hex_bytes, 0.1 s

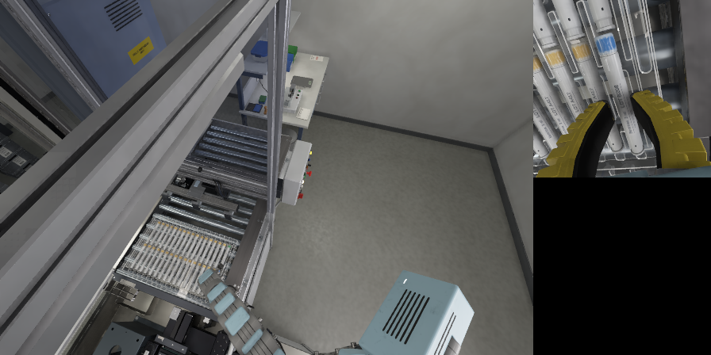R -303 1338 154, -13 99 4, 94 13 -30, 23. Base. Camera 1379, 0 84 54, 100 0 0

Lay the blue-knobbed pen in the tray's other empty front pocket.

8007F87F9800800800A89800800800
